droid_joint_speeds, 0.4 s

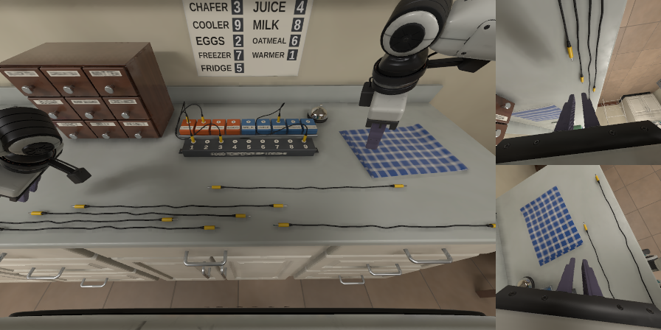R joints 114 48 -106 105 88 -100 -7, 478 -316 151, 13 -35 -93, -85 44 -28, 17. L joints 117 74 -129 120 58 -107 -47, 369 534 85, -1 71 -71, -100 -1 0, 17. Torso joints 399. Base. Head 0 50. Camera 147 0 450, 64 0 -77, 0 -100 0

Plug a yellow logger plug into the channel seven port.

[-0.06, 0.08, -0.22, 0.14, -0.21, -0.20, -0.49, 0.87, 0.00, 0.00, 0.00, 0.00, 0.00, 0.00, 0.00, 0.87, 0.001, 0.000, 0.000, 0.000, 0.00, 0.00]
